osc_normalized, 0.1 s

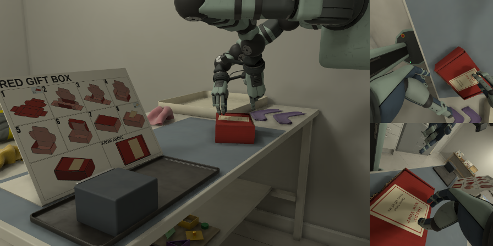R 515 -21 874, -12 -2 -99, -36 93 2, 39, tips 13 14 104, 20 65 105, 5 65 105, -8 34 56. L 370 36 958, 57 -71 -42, 46 -16 88, 61, tips 13 11 103, 13 -89 104, 5 -37 62, -8 -34 55. Base. Camera -219 1002 1123, 66 -72 -23, -74 -67 1

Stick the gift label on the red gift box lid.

[-0.007, -0.010, -0.014, 0.012, -0.060, 0.134, 0.05, 0.000, 0.000, 0.000, 0.000, 0.000, 0.000, 0.000, 0.000, 0.000, 0.000, 0.000, 0.000, 0.000, 0.000, 0.000, 0.000, 0.000, 0.000, -0.50, 0.000, 0.000, 0.000, 0.000, 0.000, 0.000, 0.000, 0.000, 0.000, 0.000, 0.000, 0.000, 0.000, 0.000, 0.000]
